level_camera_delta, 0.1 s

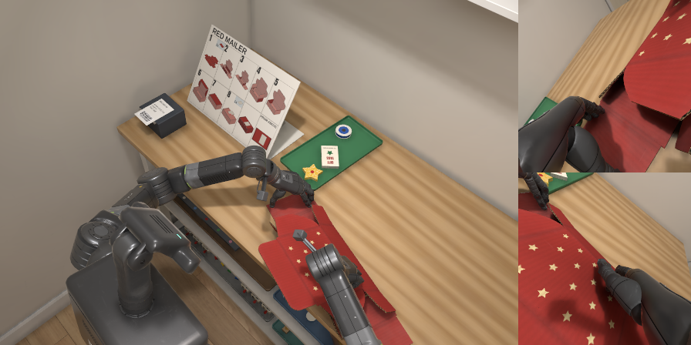R 174 1173 567, -19 98 -10, 78 21 59, 0, tips 64 96 79, 23 80 105, 5 84 111, -13 78 106, -32 69 91. L 89 1229 862, 3 100 1, -100 3 -3, 96, tips 15 11 122, 21 -102 125, 4 -104 126, -13 -105 121, -27 -102 104. Base. Camera 2045, -1 78 63, 100 1 0

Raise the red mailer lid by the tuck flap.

R509506505500500500500t499500500i500500500m499501501r500501500l500500500 L499513500499499501489t502495501i500498499m499501500r500500500l500499499 B500500500
